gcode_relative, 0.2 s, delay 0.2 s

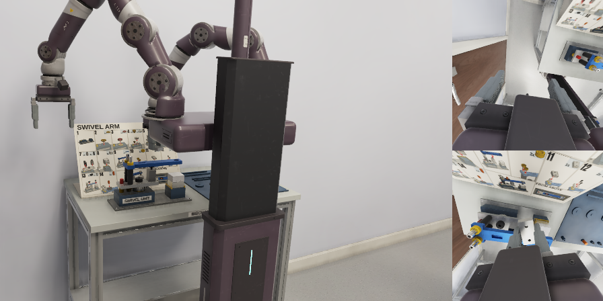R 357 96 199, 1 -1 -100, 37 -93 1, 27. L 268 475 312, 0 1 -100, 0 -100 -1, 94. Base. Camera -1060 650 551, 83 -52 -23, -51 -86 7

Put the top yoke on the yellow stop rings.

T1 G91 G1 X-18.7 Y42.5 Z5.7 A0.3 B-0.3 C-6.8 S22.8
